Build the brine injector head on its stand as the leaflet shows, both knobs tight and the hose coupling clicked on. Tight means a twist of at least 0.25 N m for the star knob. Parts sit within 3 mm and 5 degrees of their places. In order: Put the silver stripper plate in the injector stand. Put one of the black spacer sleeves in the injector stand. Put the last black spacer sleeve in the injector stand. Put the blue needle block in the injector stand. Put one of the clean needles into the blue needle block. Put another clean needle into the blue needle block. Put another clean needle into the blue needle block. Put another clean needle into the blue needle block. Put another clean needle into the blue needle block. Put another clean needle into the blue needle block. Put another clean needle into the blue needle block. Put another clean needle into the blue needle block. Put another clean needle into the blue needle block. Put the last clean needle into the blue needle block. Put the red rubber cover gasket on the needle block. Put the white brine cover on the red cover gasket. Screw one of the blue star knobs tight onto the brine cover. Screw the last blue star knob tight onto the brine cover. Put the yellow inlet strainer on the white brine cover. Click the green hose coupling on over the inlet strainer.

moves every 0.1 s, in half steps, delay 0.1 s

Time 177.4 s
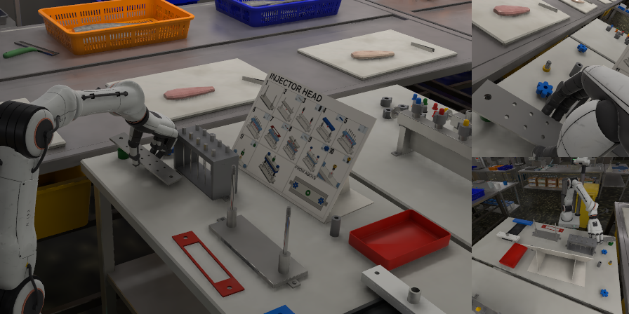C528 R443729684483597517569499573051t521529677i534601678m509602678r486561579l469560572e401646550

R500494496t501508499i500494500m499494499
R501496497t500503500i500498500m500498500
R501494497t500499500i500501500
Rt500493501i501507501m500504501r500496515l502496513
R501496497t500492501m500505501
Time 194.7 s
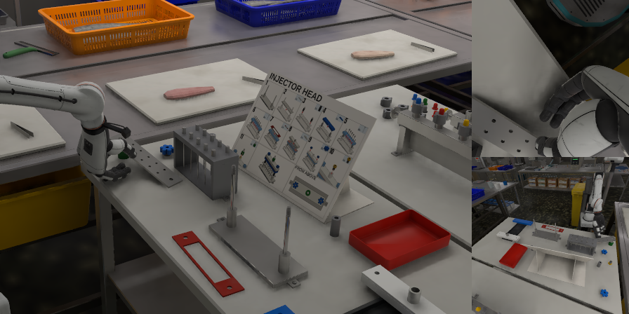C528 R431729677547548574452584476024t521544677i533589678m509590678r486557594l470556584e334642579

R509498507
R516500513
R518500519
R519498523
R520498520
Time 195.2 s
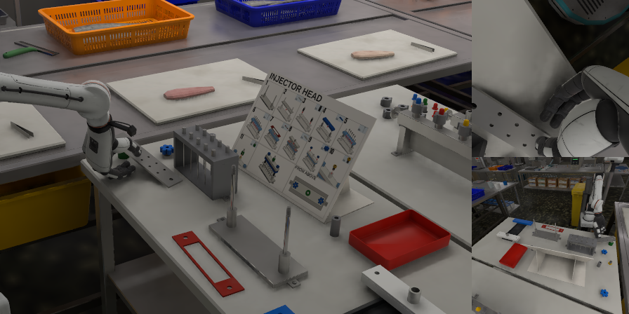C528 R435729681546548574451584476024t521544677i533589678m509590678r486557594l470556584e338642582

R520500520
R519500521
R519498521
R518496519
R514498514
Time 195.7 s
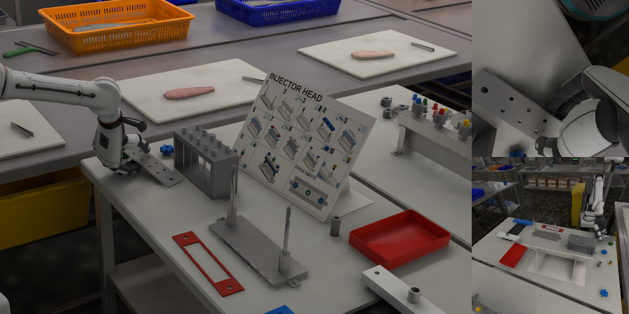C528 R440729687546548574452584476024t521544677i533589678m509589678r486557594l470556584e344644587

R510498509
R505500502
hold
hold
hold
R499498498502500499500t500501500i500499500m500498500
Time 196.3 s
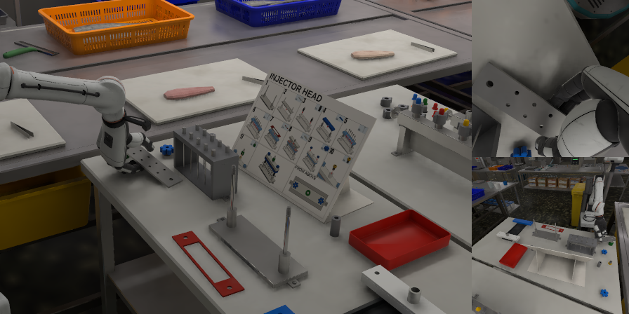C528 R442729689546548574452584476024t521544677i533589678m509589678r486557594l470556584e346644589

R497498499503502497500t500504500i500498500m500497500
R497500497507502495500t500504499i500499500m500499500
R496502495508502493500t501511497i500496499m500496498r500500497l501500498
R496500495508502493500t500504500i500496500m500495500r501500500l501500500
R494498496508502493500r500500501
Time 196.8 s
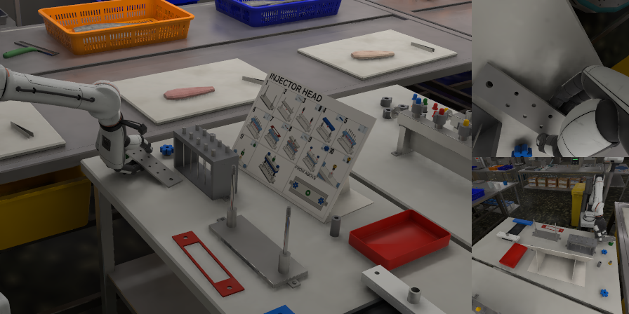C528 R442729689550542576455587481013t522552675i533586677m509585677r486557592l470556583e344644587

R496498495508502493500i500497501m500497501
R498496494508502493500t500503499i500499500m500498499r499500500
R498494494508504493500t500509497i499496499m500496498r500500496l500500497
R498494494508504493500t501511496i499494498m500494497l500500496
R499496496507502495500t501507498i499495498r500500496l501500496
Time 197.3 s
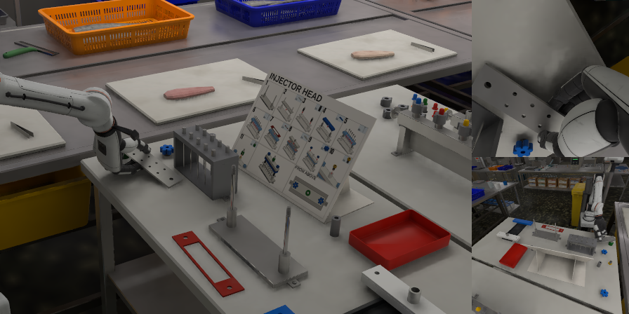C528 R442728688554533577460591489006t522556675i533583678m509583678r486557592l470556583e340643584

R499496496505500496500i499495498r500500496l501501496
R501496497503500497500t500504499r500500496
Rr500501496l500501497
Rr500501496l500501497
Rt500503499r500501496l500501497
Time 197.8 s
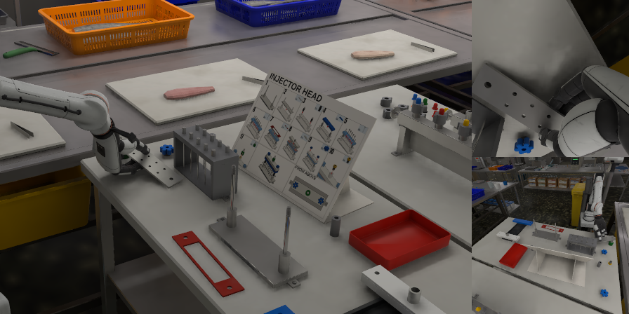C528 R442728688555530578462592491003t522558674i533583678m509582678r486557586l470557577e339642583

Rt500502499r500501496l500501497
Ri500496499r500501497l500501497
R499496498r500501497
Rr499502498l500501499
hold
Rr499502499
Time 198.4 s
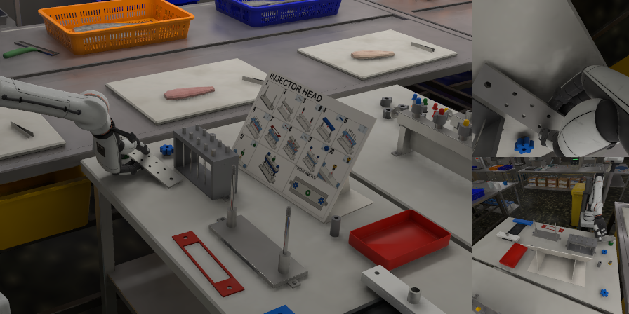C528 R442728688555530578462592491003t522558674i534583678m509582678r486560580l469559572e338642583

hold
hold
Rt500506498i499494498m499493497
Rt501507498i498493498
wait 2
R497494499
R497490499
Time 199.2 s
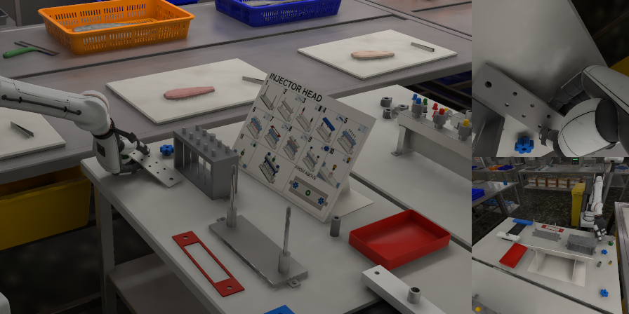C528 R442728688555530578462592491002t522559674i533583678m508582678r485561580l469560572e338642583

R497486497
R496482495t500506498
R496482495497500497500
R499482496494500496500i499492497
R497482497494500496500
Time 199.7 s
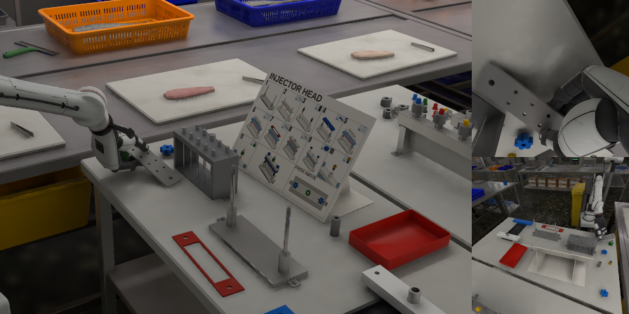C528 R441724687556530577464593490002t522559674i533584678m508581677r485561580l469560572e337642582

R497484497492500495500
R497484497492500495500
R497482499494500496500m500496498
R497484497495500498500t499506498
R497490497495500498500
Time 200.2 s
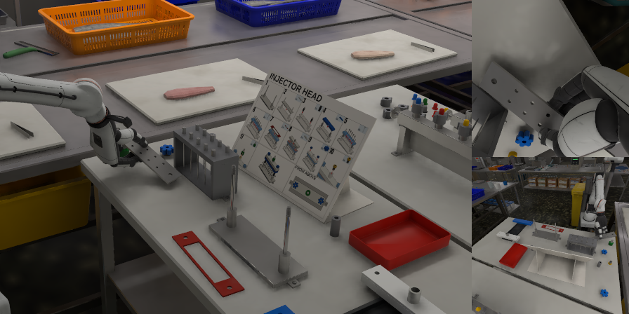C528 R441721687557533575467593484002t523559674i534584678m508580677r485561580l469560572e336642581

hold
hold
hold
hold
hold
hold
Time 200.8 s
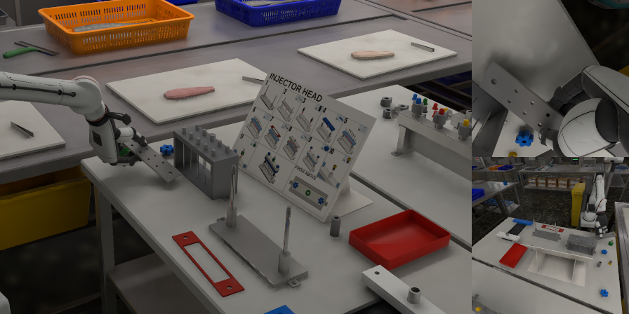C528 R440721687557534575468593483002t523559674i534585678m509581677r485561580l469560572e336642581

hold
R496490495499500498500t499511496i498487495m500493497
R492480490497500497500t499512495i498486495
R489466487494502496500
R486456486492502497500
R487452483492502495500t498512496
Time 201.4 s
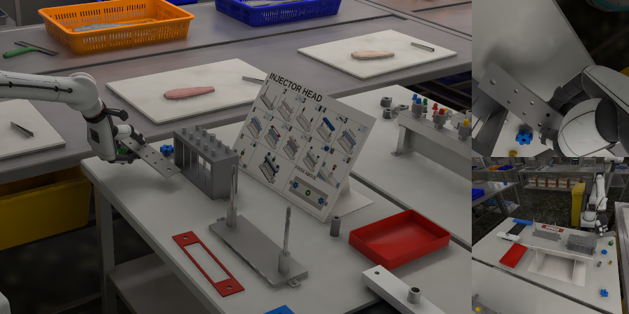C528 R439717685558534574470593481001t523560674i534584678m509581677r485561580l469560572e333642579

R489452483492502495500
R491454482492502495500
R497454480492504495500
R502458476494504496500
R505460473496504495500
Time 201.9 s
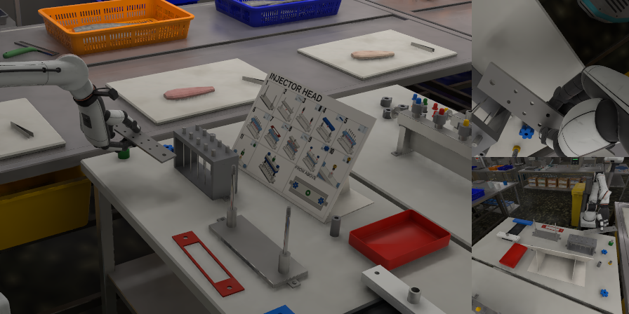C528 R437706681561537570473593474001t523560674i534584678m509581677r485561580l469560572e329642575

R508460471495506493500
R510458470493506494500
R511460472494504496500
R513460472496506495500
R515464473495506493500
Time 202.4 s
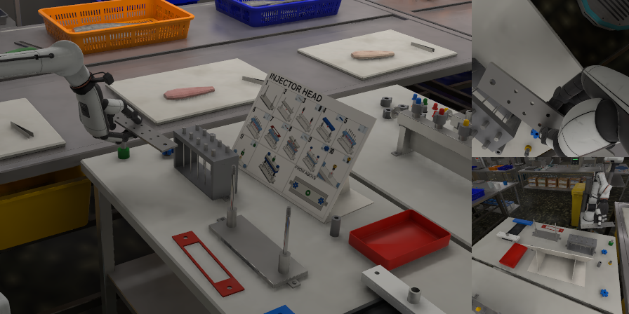C528 R439696673565537566476593471001t522560674i534584678m509581677r485561580l469560572e326642572

R517464470495504493500
R517466470495504493500
R520468467494506496500
R521474466497506497500
R523478465497506497500
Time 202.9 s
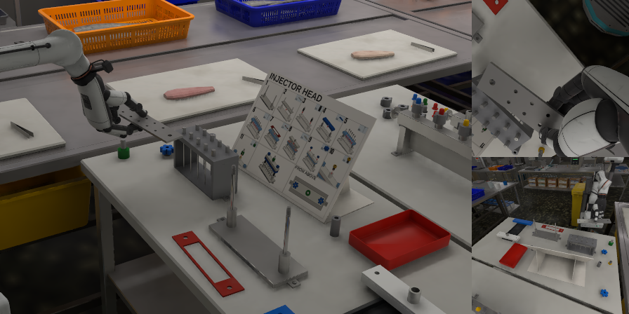C528 R444687665570537562479593468001t522560674i534584678m509581677r485561580l469560572e325642571

R525482465497506497500
R526484467
R530486465497504497500
R529488463497506497500
R529490463497506497500
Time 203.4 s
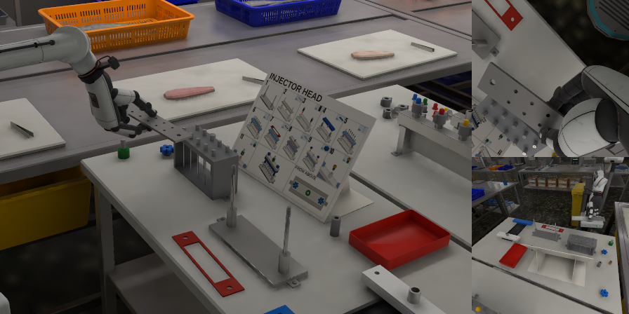C528 R452683656573536558480592467001t522560674i534584678m509581677r485561580l469560572e325642572

R530490465
R530490465497504497500
R531490465497506497500
R531488463497506497500
R531488463499506496500
